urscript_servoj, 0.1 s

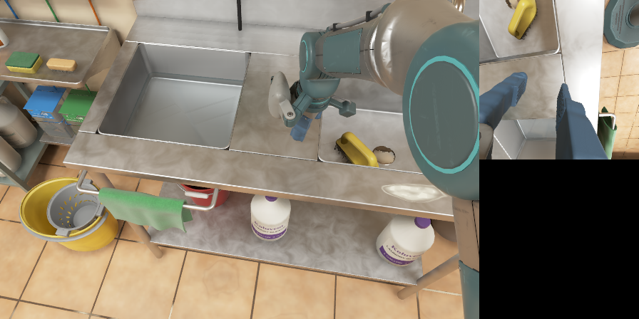R joints -18 45 88 5 40 -51, 644 214 978, 10 9 -99, -91 42 -5, 55. Torso joints 263. Camera 162 234 1623, 52 13 -85, 17 -98 -4
servoj([-0.3159, 0.7777, 1.5353, 0.0831, 0.7051, -0.8820])
rq_move(99)
set_torso([0.263])

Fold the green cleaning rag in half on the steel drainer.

servoj([-0.4118, 0.7553, 1.5559, 0.0546, 0.7392, -0.8784])
